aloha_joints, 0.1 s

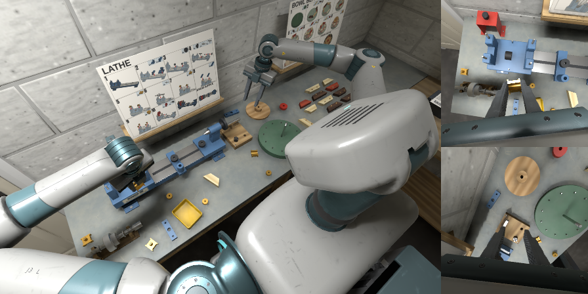R joints 84 58 -84 99 -87 84 -71, 607 -345 194, 1 16 -99, -93 -37 -7, 47. L joints 93 53 -95 136 74 -88 100, 493 250 209, 24 6 -97, 28 -96 1, 31. Torso joints 807. Base. Camera 49 220 926, 47 -34 -82, -57 -82 1
[1.617, 0.932, -1.664, 2.380, 1.293, -1.544, 1.739, 0.24, 1.460, 1.010, -1.467, 1.736, -1.516, 1.469, -1.235, 0.37, 0.807, 0.000, 0.000, 0.000]

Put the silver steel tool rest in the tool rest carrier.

[1.635, 1.082, -1.652, 2.310, 1.317, -1.470, 1.363, 0.00, 1.442, 0.995, -1.453, 1.702, -1.475, 1.444, -1.058, 0.33, 0.807, 0.000, 0.000, 0.000]
